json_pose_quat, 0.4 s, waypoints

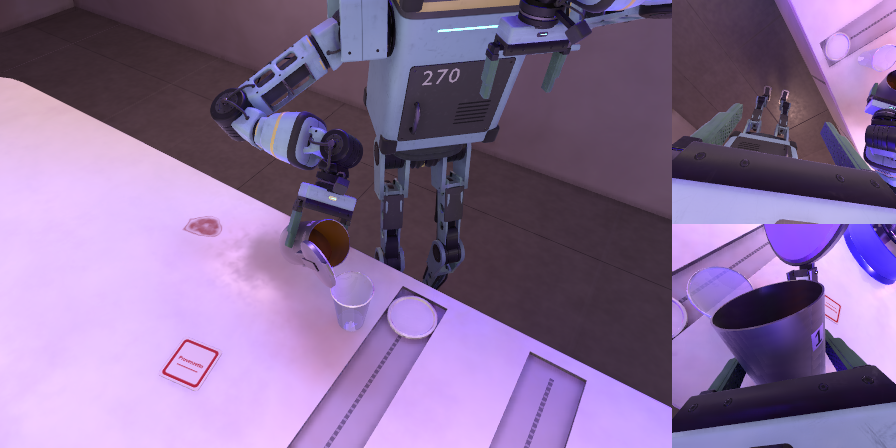R 423 -420 145, 59 -40 -70, 0 -86 50, 93. L 365 -27 432, 0 0 -100, 0 -100 0, 110. Camera 1053 -491 857, -69 13 -71, 19 98 0
{"right": {"position": [0.423, -0.420, 0.145], "rotation": [0.247, 0.917, 0.081, 0.302], "gripper": 0.093}, "left": {"position": [0.365, -0.027, 0.432], "rotation": [0.000, -1.000, 0.000, 0.000], "gripper": 0.110}}

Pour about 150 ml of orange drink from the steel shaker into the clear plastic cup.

{"right": {"position": [0.431, -0.413, 0.147], "rotation": [0.263, 0.921, 0.095, 0.270], "gripper": 0.083}, "left": {"position": [0.365, -0.027, 0.433]}}
